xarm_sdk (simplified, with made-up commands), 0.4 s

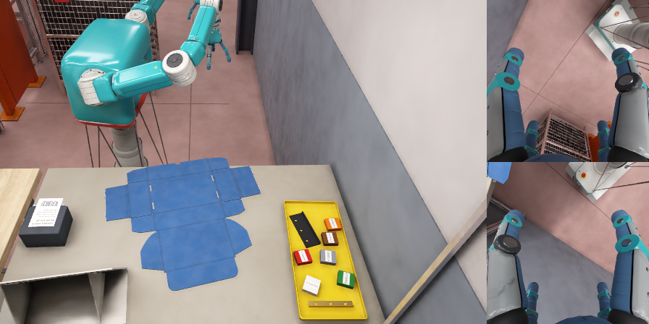R 418 -4 325, 0 0 -100, 0 100 0, 126, tips 0 -73 123, 72 0 123, 0 72 123, -72 0 123. L 336 390 310, 0 0 -100, 0 -100 0, 126, tips 0 73 123, 73 0 123, 0 -73 123, -73 0 123. Base. Camera 578 -1343 1061, 0 72 -70, 100 6 7
right.set_servo_cartesian([418.2, -4.3, 325.1, 180.0, -0.1, -180.0])
right.set_gripper_position(850)
right.move_thumb(0.0, -72.6, 123.2)
right.move_index(72.4, 0.0, 123.3)
right.move_middle(0.0, 72.4, 123.3)
right.move_ring(-72.4, 0.0, 123.3)
left.set_servo_cartesian([336.3, 389.9, 309.9, 180.0, 0.0, 0.0])
left.set_gripper_position(850)
left.move_thumb(0.0, 72.7, 123.1)
left.move_index(72.8, 0.0, 123.1)
left.move_middle(0.0, -72.8, 123.1)
left.move_ring(-72.8, 0.0, 123.1)
base.move(0.0, 0.0, 0.0)

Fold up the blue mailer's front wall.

right.set_servo_cartesian([419.0, -4.3, 324.7, 180.0, -0.1, -180.0])
left.set_servo_cartesian([337.1, 390.0, 309.6, 180.0, 0.1, 0.0])
base.move(114.6, 0.0, 0.0)
